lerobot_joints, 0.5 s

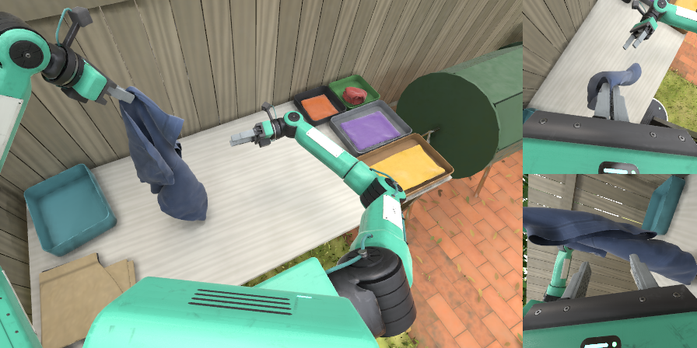R joints 38 45 -38 81 144 -66 -25, 642 -218 347, 10 99 -1, 45 -5 -89, 60. L joints 90 22 -51 88 89 -96 -2, 634 23 635, 21 -50 -84, -93 -37 0, 3. Torso joints 810. Base. Camera 85 -33 1067, 47 -25 -85, -43 -90 2
{"right_j1.pos": 37.6, "right_j2.pos": 45.3, "right_j3.pos": -38.5, "right_j4.pos": 80.6, "right_j5.pos": 143.9, "right_j6.pos": -65.8, "right_j7.pos": -24.8, "right_grip.pos": 55, "left_j1.pos": 89.9, "left_j2.pos": 21.8, "left_j3.pos": -51.2, "left_j4.pos": 88.3, "left_j5.pos": 89.2, "left_j6.pos": -95.7, "left_j7.pos": -2.0, "left_grip.pos": 3, "t1.pos": 810.2, "forward.pos": 0.0, "left.pos": 0.0, "turn_left.pos": 0.0}

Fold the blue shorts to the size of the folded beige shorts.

{"right_j1.pos": 40.0, "right_j2.pos": 46.5, "right_j3.pos": -37.8, "right_j4.pos": 82.2, "right_j5.pos": 144.6, "right_j6.pos": -66.4, "right_j7.pos": -1.6, "right_grip.pos": 55, "left_j1.pos": 90.0, "left_j2.pos": 22.4, "left_j3.pos": -51.5, "left_j4.pos": 88.8, "left_j5.pos": 87.4, "left_j6.pos": -95.1, "left_j7.pos": 1.5, "left_grip.pos": 0, "t1.pos": 810.6, "forward.pos": 0.0, "left.pos": 0.0, "turn_left.pos": 0.0}
